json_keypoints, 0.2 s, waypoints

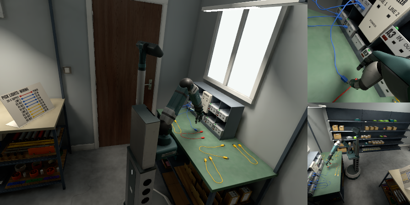R 589 208 108, -4 2 -100, 95 30 -3, 21, tips 15 21 124, 15 72 125, 6 43 74. Base. Camera -506 -831 918, 44 79 -41, 89 -45 10
{"arm": {"points": [592.9, 205.9, 228.1, 568.9, 201.8, 108.8, 608.3, 214.3, 107.6], "thumb": [15.4, 21.4, 124.1], "index": [15.2, 72.2, 125.5], "middle": [6.1, 43.3, 74.1]}, "base": [0.0, 0.0, 0.000]}

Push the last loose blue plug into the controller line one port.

{"arm": {"points": [604.2, 200.1, 188.0, 578.3, 198.5, 69.0, 618.6, 209.8, 67.4], "thumb": [15.3, 20.6, 124.4], "index": [15.0, 72.4, 125.2], "middle": [5.8, 43.4, 72.8]}, "base": [-0.1, 0.0, 0.000]}
